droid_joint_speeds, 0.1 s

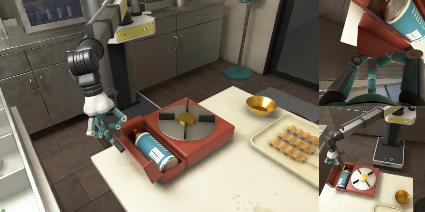R joints 35 207 207 10 -76 -36, 823 -491 119, 31 0 -95, 95 0 31, 10, tips 0 0 147, 16 10 109, -17 10 108. Torso joints 613. Camera 1392 -685 623, -67 48 -57, 60 80 -4

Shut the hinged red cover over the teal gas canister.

[0.02, -0.073, -0.074, 0.40, 0.45, -0.15, 0.93, 0.000, 0.000, 0.000, 0.000, 0.000, 0.000, 0.000, 0.000, 0.000, -0.006]
